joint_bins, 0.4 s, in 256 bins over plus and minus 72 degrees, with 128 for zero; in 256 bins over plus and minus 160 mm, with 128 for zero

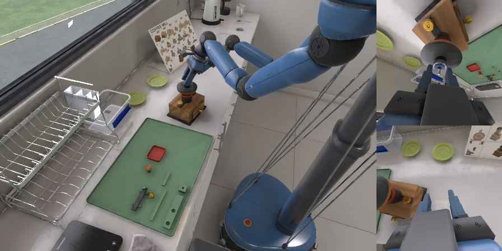R joints 1 11 95 15 -68 -22, 640 -168 1024, 62 24 -75, 36 -93 0, 44. L joints -29 33 74 -26 -99 -110, 622 25 1060, 30 33 -89, -73 68 0, 34. Torso joints 822. Base. Camera 91 845 1737, 37 -59 -71, -84 -54 1

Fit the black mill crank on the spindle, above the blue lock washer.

128 128 128 128 128 128 119 130 129 136 129 120 124 99 128 128 128 128
